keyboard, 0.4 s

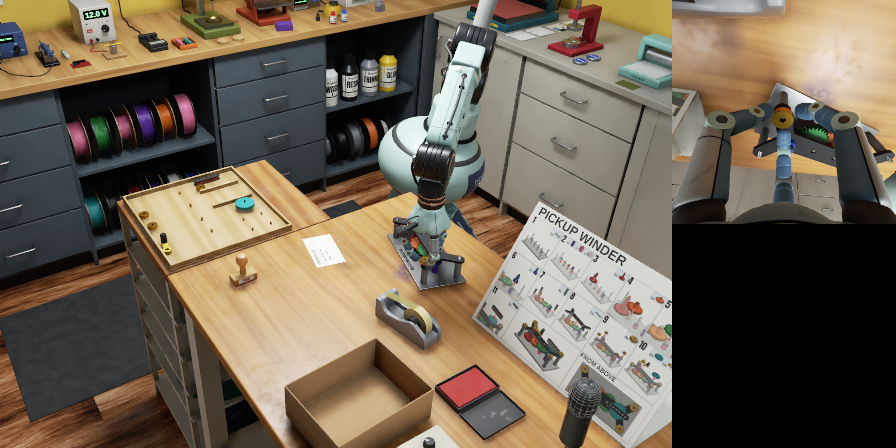R 217 938 1247, 1 100 0, -20 1 98, 30, tips 0 -23 147, 20 12 146, -20 11 146. Base. Camera 1824, 0 56 83, 100 -1 0

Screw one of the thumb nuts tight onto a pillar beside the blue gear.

> q44
